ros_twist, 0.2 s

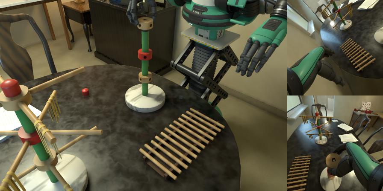R 525 72 375, 18 47 -86, 94 -35 1, 52, tips 14 12 124, 23 78 126, 6 79 125, -10 43 56, -22 42 51. L 411 444 314, 0 0 -100, -100 0 0, 96, tips 15 12 123, 21 -106 124, 4 -106 125, -13 -107 122, -28 -104 102. Base. Camera 1019 674 627, -50 -61 -61, -78 63 0

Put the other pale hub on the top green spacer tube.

right_twist: {linear: {x: -0.003, y: 0.000, z: -0.045}, angular: {x: 0.00, y: 0.00, z: 0.00}}
right_gripper: {position: 0.037}
right_thumb: {thumb_x: 0.000, thumb_y: 0.000, thumb_z: 0.000}
right_index: {index_x: 0.000, index_y: 0.000, index_z: 0.000}
right_middle: {middle_x: 0.000, middle_y: 0.000, middle_z: 0.000}
right_ring: {ring_x: 0.000, ring_y: 0.000, ring_z: 0.000}
right_little: {little_x: 0.000, little_y: 0.000, little_z: 0.000}
left_twist: {linear: {x: 0.000, y: 0.000, z: 0.000}, angular: {x: 0.00, y: 0.00, z: 0.00}}
left_gripper: {position: 0.096}
left_thumb: {thumb_x: 0.000, thumb_y: 0.000, thumb_z: 0.000}
left_index: {index_x: 0.000, index_y: 0.000, index_z: 0.000}
left_middle: {middle_x: 0.000, middle_y: 0.000, middle_z: 0.000}
left_ring: {ring_x: 0.000, ring_y: 0.000, ring_z: 0.000}
left_little: {little_x: 0.000, little_y: 0.000, little_z: 0.000}
cmd_vel: {linear: {x: 0.000, y: 0.000}, angular: {z: 0.00}}
